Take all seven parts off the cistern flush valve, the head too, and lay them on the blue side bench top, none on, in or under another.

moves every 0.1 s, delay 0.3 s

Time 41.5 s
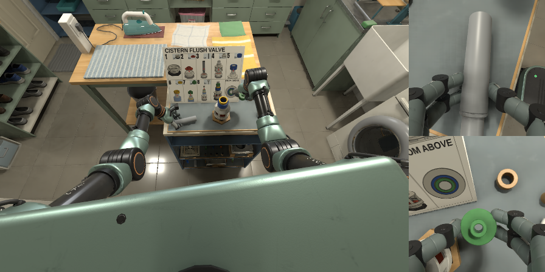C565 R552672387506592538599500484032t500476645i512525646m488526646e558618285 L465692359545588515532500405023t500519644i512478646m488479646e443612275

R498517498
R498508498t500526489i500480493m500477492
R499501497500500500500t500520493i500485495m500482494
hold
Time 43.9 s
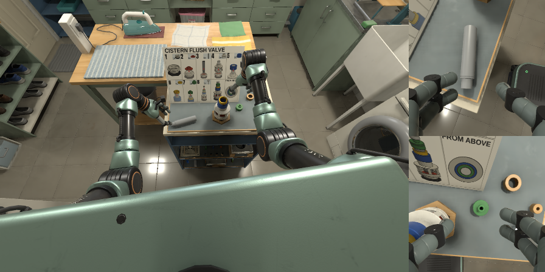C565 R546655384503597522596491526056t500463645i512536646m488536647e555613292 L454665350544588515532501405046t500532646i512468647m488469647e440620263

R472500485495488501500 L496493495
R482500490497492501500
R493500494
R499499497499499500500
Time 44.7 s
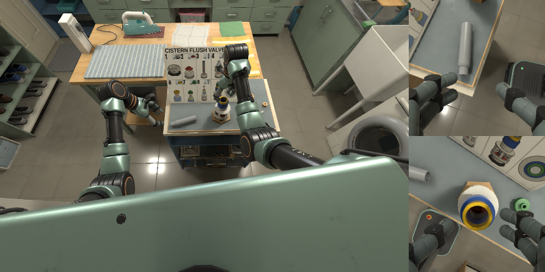C565 R525652372495600507580500560056t500463645i512536646m488536647e542611291 L449657345544588515532500405046t500532646i512468647m488469647e435622259

R499516499i500497500
R500512499t500515497i500488498m500488498 L500499499
R501507499t500504500i500497500m500497500
Rt500513497i500490498m500490498
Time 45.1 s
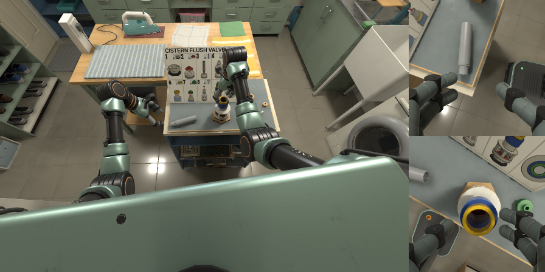C565 R524656373495600507580500559052t500465646i512534646m488534647e542611292 L449657345544588515532500405046t500532646i512468647m488469647e435622259

R501500498t500495501i500503501m500503501
Rt500498501i500501501m500501501
Rt500511498i500492499m500491499
Rt500526491i500481495m500481495
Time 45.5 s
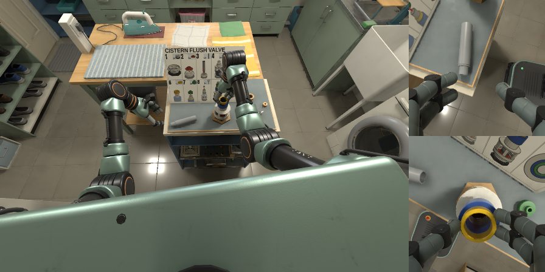C565 R524658373495600507580500559037t500473644i512527646m488528646e542612291 L449657345544588515532500405046t500532646i512468647m488469647e435622259

Rt500533485i500474491m500474491
Rt500530486
Rt500531486i500473490m500472490
hold
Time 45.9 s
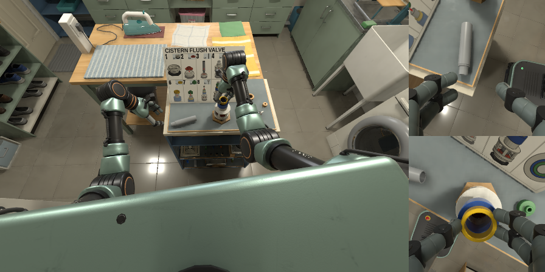C565 R524658373495600507580500559035t500475645i512527646m488527646e542612291 L449657345544588515532500405046t500532646i512468647m488469647e435622259

hold
R500494499
R500488499
R500485499
R500487499
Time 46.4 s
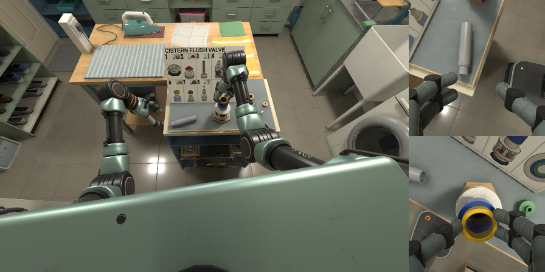C565 R524658372495600507580500559034t500476644i512527646m488527646e542612291 L449657345544588515532500405046t500532646i512468647m488469647e435622259

R500492499
hold
hold
hold
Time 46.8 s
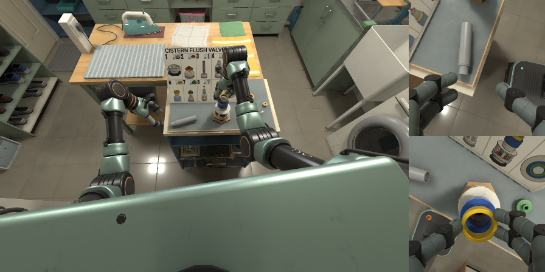C565 R524653372495600507580500559034t500476644i512527646m488527646e542611291 L449657345544588515532500405046t500532646i512468647m488469647e435622259

R508499497500502500500
R517499495500505500500
R530499492500509500500
R541500489500513500500
R550503487500516500500
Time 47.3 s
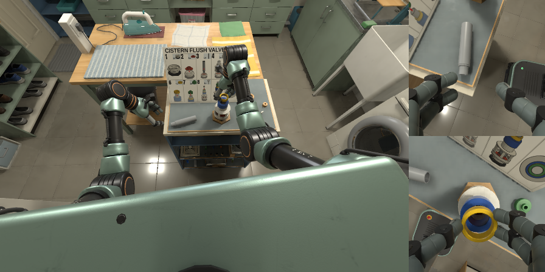C565 R525653372495600507581500559034t500476644i512527646m488527646e543611291 L449657345544588515532500405046t500532646i512468647m488469647e435622259

R555507486500519500500
R555515487500521499500
R552524487500523499500
R543534489500523499500
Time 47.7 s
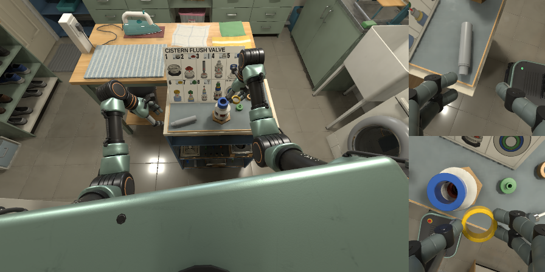C565 R542654368497600508590500543034t500476644i512526646m488527646e555616287 L449657345544588515532500405046t500532646i512468647m488469647e435622259

R536543491500522499500
R526549493500521499500
R515550495501519500500
R508544497501515499500
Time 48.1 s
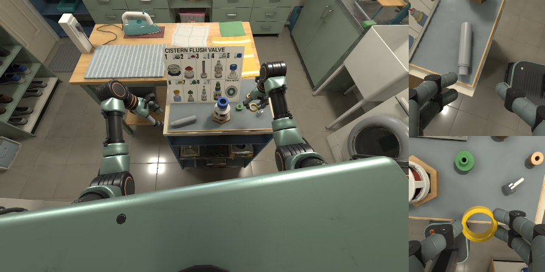C565 R563664364500600508599499510034t500476644i512526646m488527646e571619280 L448657345544588515532500405046t500532646i512468647m488469647e434622259

R503535497501510499500
R500523499501506500500
R499514498
R499506499
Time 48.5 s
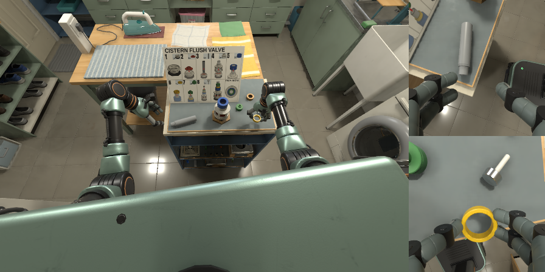C565 R572686362503600507598498482034t500476644i512526646m488527646e574620278 L448657345544588515532500405046t500532646i512468647m488469647e434621259

hold
hold
hold
hold
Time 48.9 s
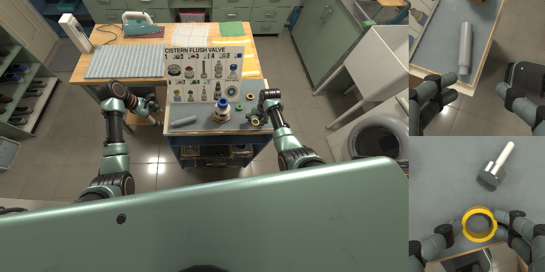C565 R572693361504600508597498477034t500476644i512526646m488527646e572620278 L449657345544588515532500405046t500532646i512468647m488469647e434621259

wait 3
Rt500516495i500486496m500485496
R500499499t500501500i500499500m500499500
Rt500499500i500501500m500501500
Rt500498499i500503500m500503500
Rt500498499i500504500m500504500
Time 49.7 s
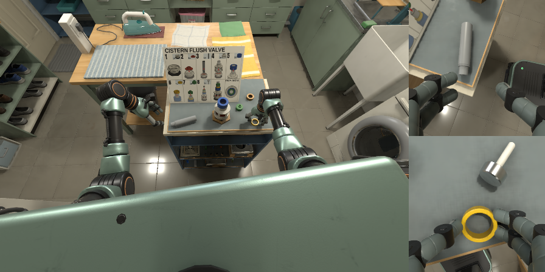C565 R572693362504600508597498477034t500475644i512527646m488527646e572620278 L449657345544588515532500405046t500532646i512468647m488469647e434621259

R500496499t500501500i500500499m500501500
R500490499t500492501i500508500m500509500
R500482499501498500500t500486501i500512500m500512500
R500469499503492500500
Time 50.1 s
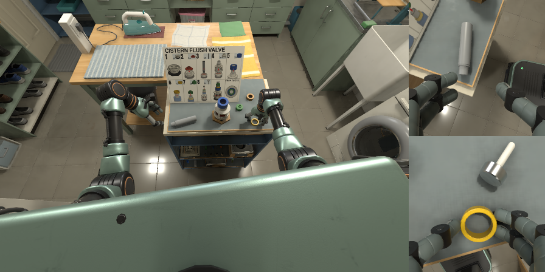C565 R572693362504600508597498477040t500472644i512530646m488529646e572620278 L449657345544588515532500405046t500532646i512468647m488469647e435621259

R500457498504486501500t500492500
R499447498506481502500
R496443499507478502500
R484446502507476502500
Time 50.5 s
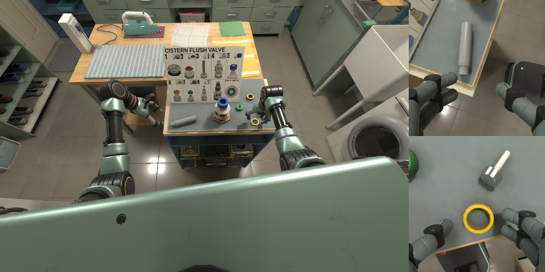C565 R572686362503599510598499482062t500460645i512540646m488539646e575621276 L449657345544588515532500405046t500532646i512468647m488469647e434621259

R469455506507475502500
R453470510506478502500
R444487512505482502500
R439495512505485502500
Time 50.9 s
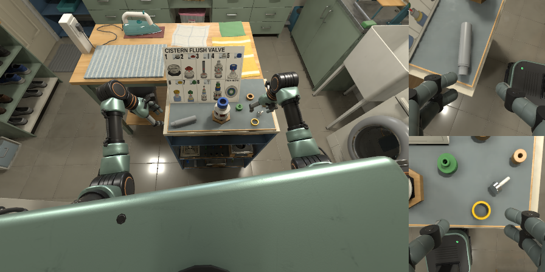C565 R569663362496598520599501514067t500457645i512542646m488541646e581620273 L448657346544588515532500405046t500532646i512468647m488469647e434621260

R440498512505486502500
R447500510504488501500
R457500508503490501500
R469500506503493501500
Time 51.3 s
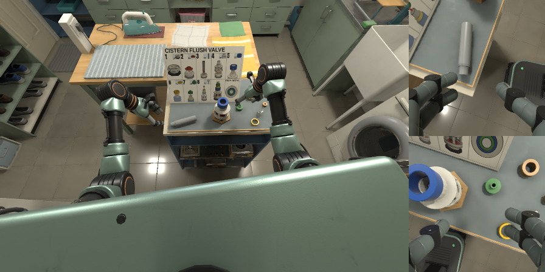C565 R547655367486596526591502542067t500457645i512542646m488541646e566622276 L449657345544588515532500405046t500532646i512468647m488469647e435621259

R480499504502496501500
R491499501501498500500
hold
hold
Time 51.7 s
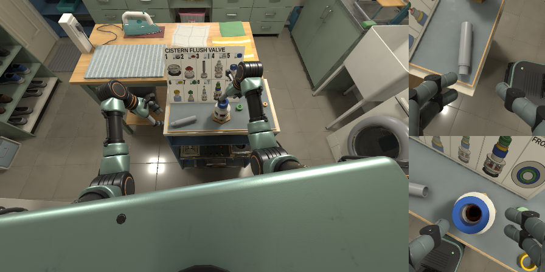C565 R527655372481594528583500555067t500457645i512542646m488541646e551620279 L449657345544588515532500405046t500532646i512468647m488469647e435621259

hold
hold
hold
R501500498
hold
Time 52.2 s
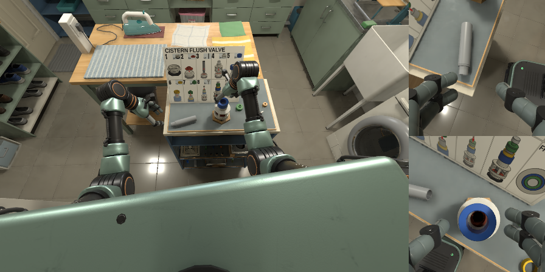C565 R525655372480594528582500557067t500457645i512542646m488541646e548620279 L449657345544588515532500405046t500532646i512468647m488469647e435621259

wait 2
R499504499
R499509499
R499514498
R499516499t500504500i500496500m500496500
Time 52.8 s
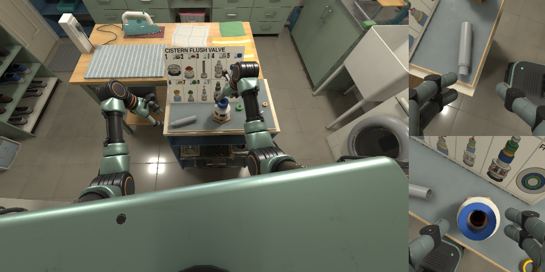C565 R525655372480594528582500557067t500457645i512542646m488541646e549620279 L449657345544588515532500405046t500532646i512468647m488469647e435621259

R499514499t500505500i500497500m500497500
R500509499t500515498i500489499m500489499
Rt500503500i500497500m500497500
Rt500498501
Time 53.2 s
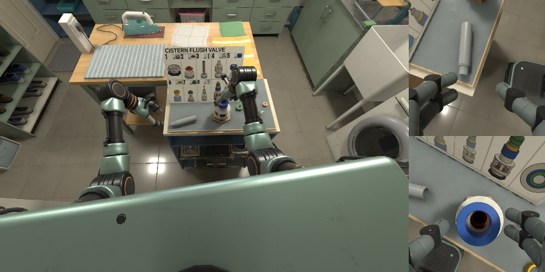C565 R524661372481594528582500557066t500458645i512541646m488541646e549621278 L449657345544588515532500405046t500532646i512468647m488469647e435621259

Rt500504500i500497500m500496500
Rt500520496i500486498m500486498
Rt500532489i500476494m500476494
Rt500533487i500474493m500474493
